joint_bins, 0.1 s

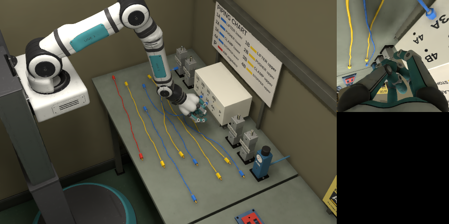R joints 13 62 107 22 -35 -5, 649 -185 111, 61 -36 -70, 60 -36 71, 22, tips 0 31 90, 15 -5 147, -3 -10 125, 7 -13 107, -15 -5 147. Torso joints 940. Base. Camera -77 -1137 1398, 34 60 -73, 87 -49 0

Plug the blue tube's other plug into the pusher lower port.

131 130 123 145 130 120 49 128 128 128 128 128 128 128 128 128 128 128 128 128 128 128 128 128 128 128
